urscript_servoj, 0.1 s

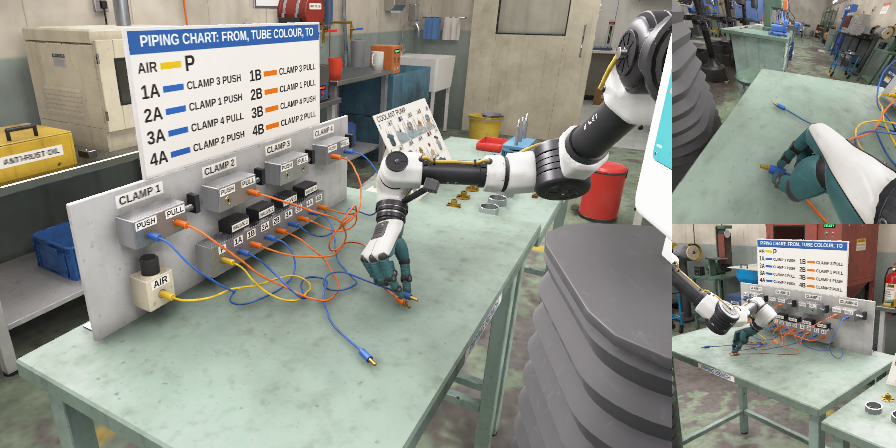R joints 0 48 92 93 -87 -44, 323 -343 32, -38 28 -88, 59 81 0, 1, tips 15 34 124, 16 56 126, 7 45 67, -10 41 59, -21 40 54. Torso joints 389. Base. Camera 353 537 528, 10 -92 -38, -99 -11 1
servoj([0.0063, 0.8354, 1.5991, 1.6210, -1.5141, -0.7660])
rq_move(252)
set_thumb([0.015, 0.034, 0.124])
set_index([0.016, 0.056, 0.126])
set_middle([0.007, 0.045, 0.067])
set_ring([-0.010, 0.041, 0.059])
set_little([-0.021, 0.040, 0.054])
set_torso([0.389])
set_base([0.000, 0.000, 0.0000])

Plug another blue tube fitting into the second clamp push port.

servoj([0.0340, 0.8216, 1.5702, 1.6065, -1.5349, -0.7747])
rq_move(255)
set_thumb([0.016, 0.040, 0.123])
set_index([0.017, 0.050, 0.124])
set_middle([0.007, 0.045, 0.066])
set_ring([-0.011, 0.041, 0.059])
set_base([0.000, 0.000, 0.0001])
